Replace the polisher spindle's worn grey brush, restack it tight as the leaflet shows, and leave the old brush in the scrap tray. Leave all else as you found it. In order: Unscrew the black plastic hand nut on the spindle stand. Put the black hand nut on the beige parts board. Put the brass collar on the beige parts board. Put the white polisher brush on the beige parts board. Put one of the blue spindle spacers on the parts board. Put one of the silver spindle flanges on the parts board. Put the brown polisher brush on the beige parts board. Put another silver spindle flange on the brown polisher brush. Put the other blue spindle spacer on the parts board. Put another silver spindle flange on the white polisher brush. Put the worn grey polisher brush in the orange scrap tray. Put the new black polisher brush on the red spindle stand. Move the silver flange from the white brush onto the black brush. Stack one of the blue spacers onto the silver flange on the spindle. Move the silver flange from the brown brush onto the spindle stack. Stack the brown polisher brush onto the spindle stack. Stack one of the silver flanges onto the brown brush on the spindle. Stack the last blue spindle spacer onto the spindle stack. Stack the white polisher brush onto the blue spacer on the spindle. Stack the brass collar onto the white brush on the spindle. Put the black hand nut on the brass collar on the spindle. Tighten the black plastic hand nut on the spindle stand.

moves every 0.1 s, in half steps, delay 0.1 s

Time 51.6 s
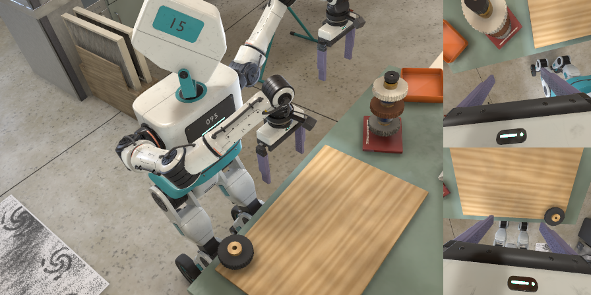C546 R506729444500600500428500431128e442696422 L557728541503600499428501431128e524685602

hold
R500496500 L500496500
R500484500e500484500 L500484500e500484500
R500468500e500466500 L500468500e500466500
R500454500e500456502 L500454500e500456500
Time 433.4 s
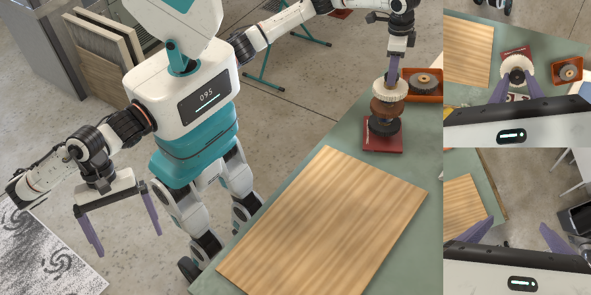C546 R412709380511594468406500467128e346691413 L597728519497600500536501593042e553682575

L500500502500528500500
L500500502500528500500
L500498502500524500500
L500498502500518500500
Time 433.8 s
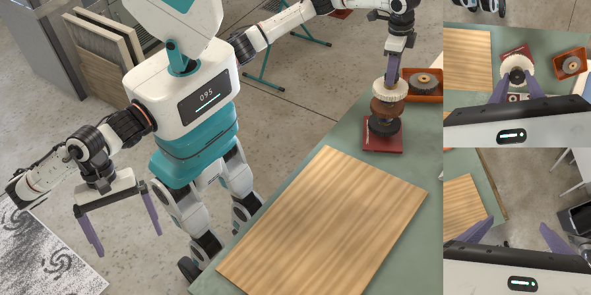C546 R412709380511594468406500467128e346691413 L597728519497600500550501586043e553682575

hold
hold
L500498502500504500527
hold
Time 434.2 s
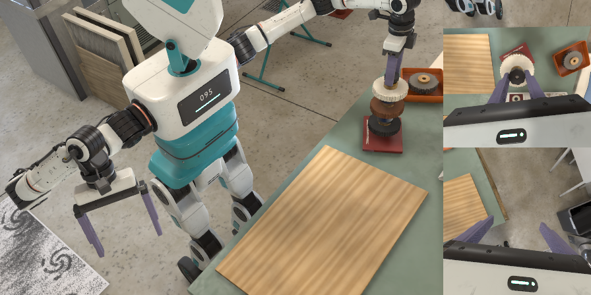C546 R412709380511594468406500467128e346691413 L597728519497600500555501583043e553682575

hold
hold
hold
hold
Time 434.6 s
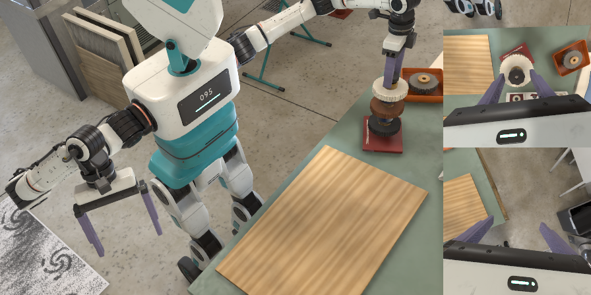C546 R412708380511594468406500467128e346691413 L597728519497600500557501582070e553682575

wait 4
L500492500500500500503
L500480500500500500512
L500462500e496478491
L498450498500500500520
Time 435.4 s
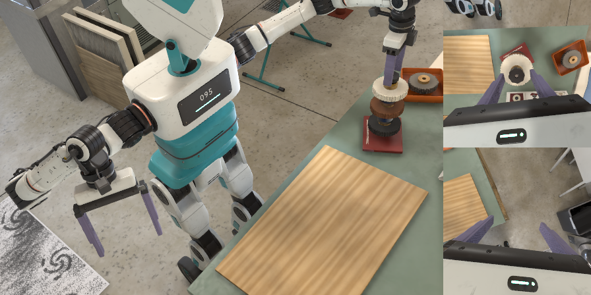C546 R412708380511594468406500467128e346691413 L597725519497600500557501582081e553681575

L489446496
L478450492502496500509
L458462482502490500500
L437476470500484500509
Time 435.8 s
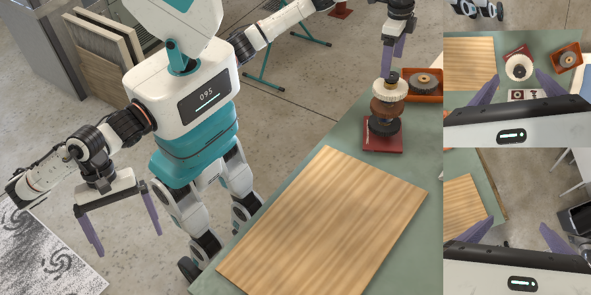C546 R412709380511594468406500467128e346691413 L594714517497600501555501584100e552676572

L427484464500482500500e493484506
L427486460500482500508e486470501
L420488459500482500500e485472499
L414490460498482502508e491480496
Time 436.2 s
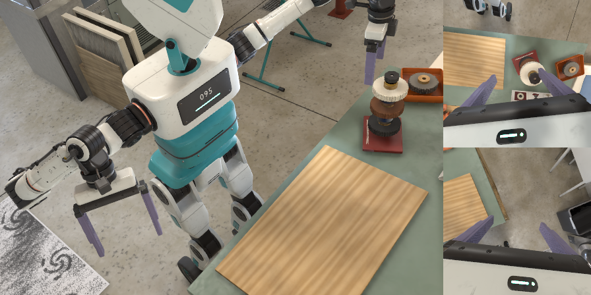C546 R412709380511594468405500467128e346691413 L578710509498600501543500590117e550672573

L419490461498482502500e494482491
L428490466500482502503e493480485
L446492474500488502500
L464496483498492502500
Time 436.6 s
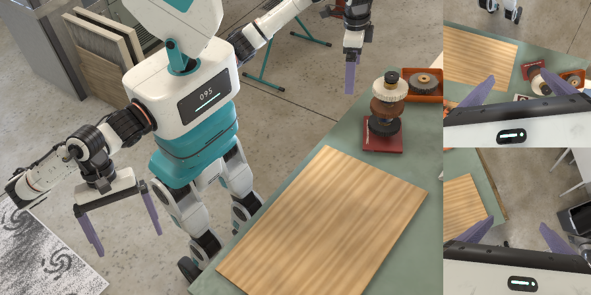C546 R412709380511594468406500467128e346691413 L561708502498600500531500595128e548667571

L482500493
L496500499
hold
L500500500
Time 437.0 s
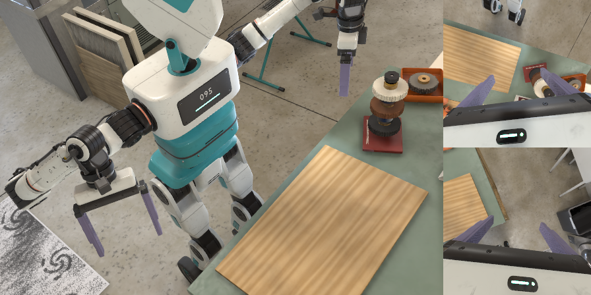C546 R412709380511594468406500467128e346691413 L558708500497600499528501596128e547666570

hold
hold
hold
hold
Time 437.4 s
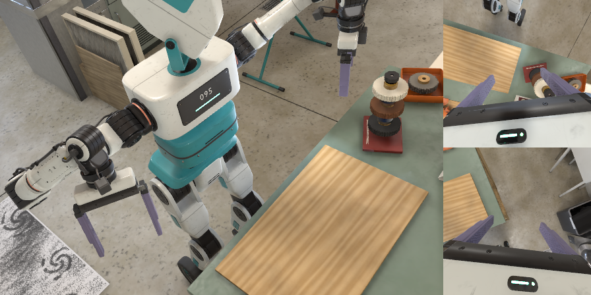C546 R412709380511594468406500467128e346691413 L558708500497600499528501596128e547666570

hold
hold
hold
hold
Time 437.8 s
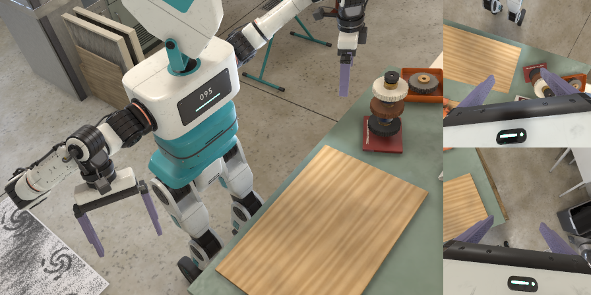C546 R412709380511594468406500467128e346691413 L558708500497600499528501596128e547666570

done
